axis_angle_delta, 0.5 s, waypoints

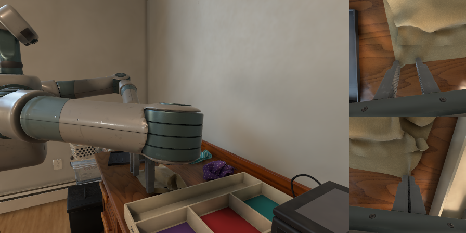R 439 -260 32, -1 0 -100, -4 -100 0, 2. L 454 -66 16, 0 0 -100, -4 -100 0, 36. Base. Camera 158 -876 423, 52 84 -18, 85 -52 2

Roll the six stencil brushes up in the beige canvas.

right position: 0.0 0.0 0.0; gripper: 0.3
left position: 0.0 0.1 -0.7; rotation: -0.56 -0.83 -0.04 0.2
